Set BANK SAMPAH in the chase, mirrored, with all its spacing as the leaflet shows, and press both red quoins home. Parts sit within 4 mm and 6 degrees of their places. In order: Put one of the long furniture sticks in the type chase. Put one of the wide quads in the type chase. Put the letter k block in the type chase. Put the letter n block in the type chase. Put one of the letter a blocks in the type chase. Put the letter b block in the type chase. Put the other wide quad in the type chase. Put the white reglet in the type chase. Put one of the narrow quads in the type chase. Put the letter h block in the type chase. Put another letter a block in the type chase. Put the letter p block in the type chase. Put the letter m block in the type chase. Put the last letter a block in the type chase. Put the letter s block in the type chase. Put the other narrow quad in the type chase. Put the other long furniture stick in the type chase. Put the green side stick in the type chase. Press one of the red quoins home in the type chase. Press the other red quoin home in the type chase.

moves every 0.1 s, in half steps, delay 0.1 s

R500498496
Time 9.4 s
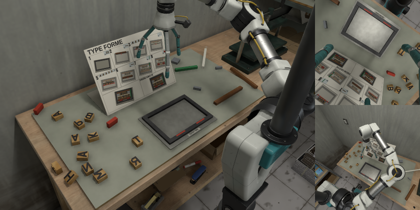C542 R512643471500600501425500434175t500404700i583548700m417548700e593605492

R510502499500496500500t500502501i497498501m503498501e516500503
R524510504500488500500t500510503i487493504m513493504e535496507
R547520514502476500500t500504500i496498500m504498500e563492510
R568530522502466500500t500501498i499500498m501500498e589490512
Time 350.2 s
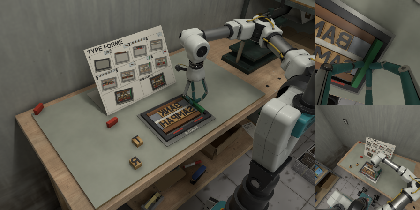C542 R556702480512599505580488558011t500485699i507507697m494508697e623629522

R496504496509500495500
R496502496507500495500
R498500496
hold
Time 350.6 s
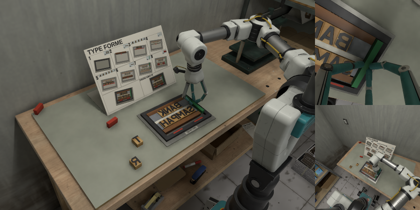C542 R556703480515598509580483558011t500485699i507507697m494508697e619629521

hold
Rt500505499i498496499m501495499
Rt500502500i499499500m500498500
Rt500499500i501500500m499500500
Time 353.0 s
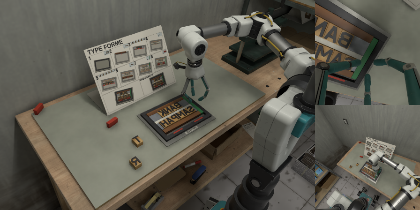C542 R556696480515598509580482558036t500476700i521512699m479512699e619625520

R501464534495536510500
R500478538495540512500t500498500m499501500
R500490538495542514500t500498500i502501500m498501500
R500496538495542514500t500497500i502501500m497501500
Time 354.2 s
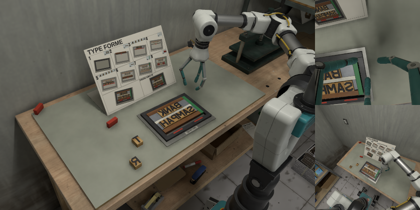C542 R554691498495600500600505493055t500466700i529517699m471517700e641626524

R501498534503542514500t500497500i503501500m497501500
R501498534505542514500i502501500m498501500
R501498534505542513500t500497500i503502500m497502500
R501498534505542513500
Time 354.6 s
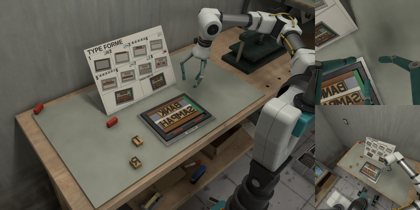C542 R554691505487599504594514470061t500463700i532518699m468518700e648626524

R501498534507542513500t500497500i503502500m497502500
R499498532507542513500t500497500
R499498530507538511500i502501500m498501500
R498498524507532509500t500498500i502501500m498501500
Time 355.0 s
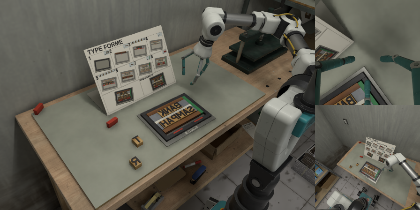C542 R553691511482598511583521448069t500459699i535520699m465520700e652627523

R498500518505526507500
R499498512506518505500
R499498506504512502500
hold
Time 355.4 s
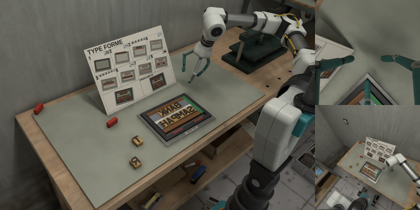C542 R553691515480597516574526438072t500458699i537521699m464521699e653627523

hold
hold
hold
B500504500
B500512500
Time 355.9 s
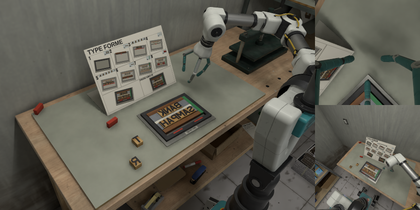C542 R553691516480596517573526437072t500458699i537521699m463521699e653626523

R498496496 B500523500
B500533500
B500541500
B500548500
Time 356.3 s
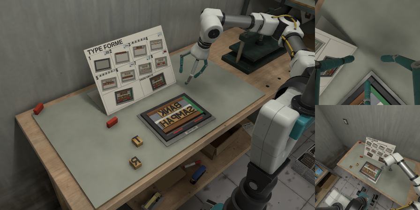C542 R548691511480596517573526437072t500458699i537521699m463521699e646626518

B500555500
B500560500
B500565500
B500569500
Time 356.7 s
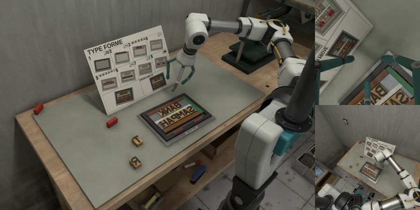C542 R530691496480596517573526437072t500458699i537521699m463521699e629626503

B500571500
B500572500
B500572500
B500571500
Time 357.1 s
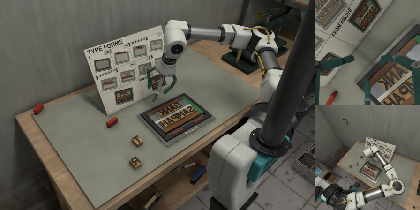C542 R508691476480596517573526437072t500458699i537521699m463521699e607626484

B500568500
B500564500
B500559500
B500553500
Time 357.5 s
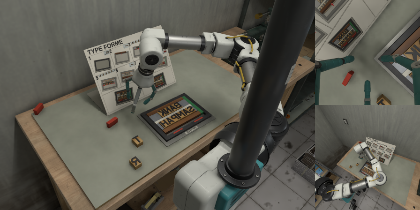C542 R486691457480596517573526437072t500458699i537521699m463521699e586626465

B500546500
B500538500
B500529500
B500519500
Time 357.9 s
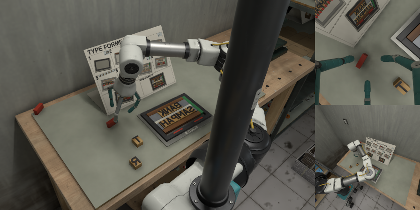C542 R471691444480596517573526437072t500458699i537521699m463521699e572627452

B500510500
hold
hold
hold
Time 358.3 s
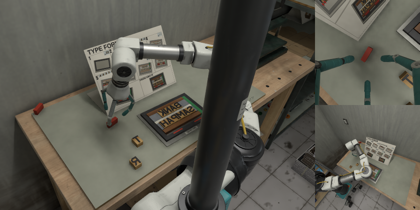C542 R467691441480596517573526437072t500458699i537521699m463521699e568627448

hold
hold
R496498496
R492504503
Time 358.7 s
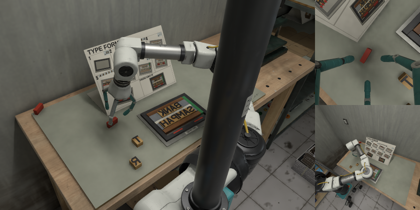C542 R468691441480596517573526437072t500458699i537521699m463521699e568627448

R487512511
R478522522
R471530527
R469536531
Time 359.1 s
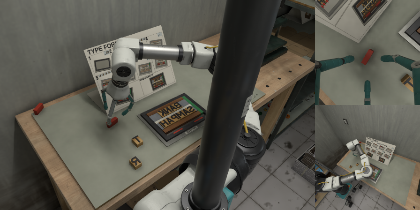C542 R466693443480596517573526437072t500458699i537521699m463521699e566627449

R473540530
R480542522
R487540511
R494534503
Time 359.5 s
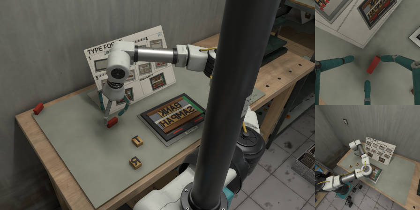C542 R461700448480597517573526437072t500458699i537521699m463521699e563630449

R498526502
hold
R500506498
hold
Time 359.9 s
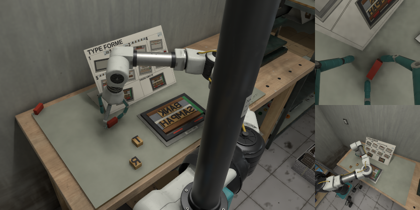C542 R460705449480596517573526437072t500458699i537521699m463521699e562633449

hold
R500496498t500502500i498499500m502499500
R500496500t500504500i495497500m505497500
Rt500502500i498499500m502499500
Rt500502500i498499500m502499500
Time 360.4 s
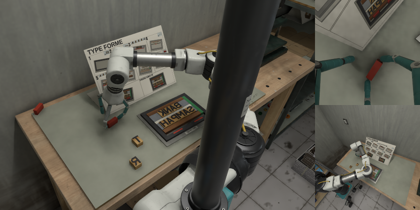C542 R460705450480596517573526437067t500460699i535520699m466520700e562633449

Rt500507499i493496499m507496499
Rt500502500i498499500m502499500
Ri501501500m499501500
Rm498502500
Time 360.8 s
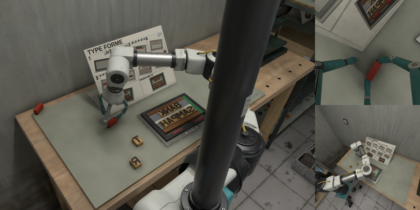C542 R460705450480596517573526437057t500465699i531517699m470517699e562633449

hold
hold
Rt500503500i498499500m502499500
Rt500505500i496498500m504497500
hold
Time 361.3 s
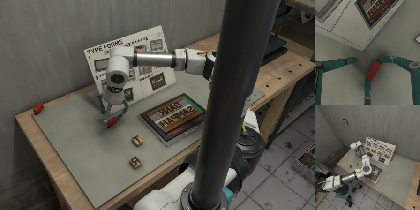C542 R460705450480596517573526437059t500465699i531518699m469518699e562633449

hold
Rt500505499i493496499m508496499
Ri492495498m508496498
Rt500506499i490495498m510496498
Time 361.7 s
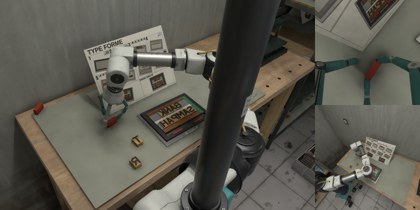C542 R460705450480596517573526437051t500471699i530516699m471515699e562633449

Rt500496501i498501501m502502500
Ri497502501
hold
Ri496501500m503501500
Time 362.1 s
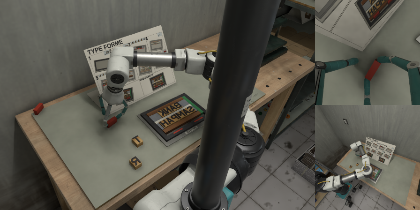C542 R460705450480596517573526437054t500468700i530516700m470516700e562633449

Ri495501500m504501500
Ri495500499
Ri495500499
Rm505499500
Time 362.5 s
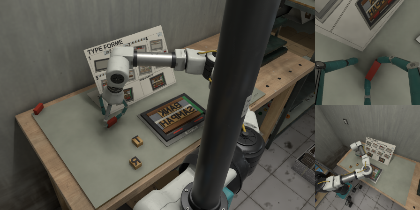C542 R460705450480596517573526437055t500468700i530517700m470517700e562633449

Ri494500499m506499499
hold
Ri494499499m506499499
Ri493499499
R500496498m507499499
